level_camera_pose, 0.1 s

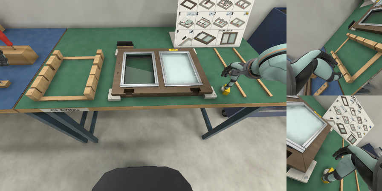R 353 367 328, -1 100 1, 22 -1 98, 58, tips 13 4 105, 18 74 105, 3 75 106. L -411 227 250, 0 100 0, 3 0 -100, 24, tips 13 -21 105, 17 -58 105, 3 -58 105. Base. Camera 430, 0 83 56, 100 -1 0
R588592332499600501522499598058t500500500i500500500m500500500 L397557312500600500503500400024t500500500i500500500m500500500 B500500500

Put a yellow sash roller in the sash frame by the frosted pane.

R593593330499600500534500594058 Lm500499500
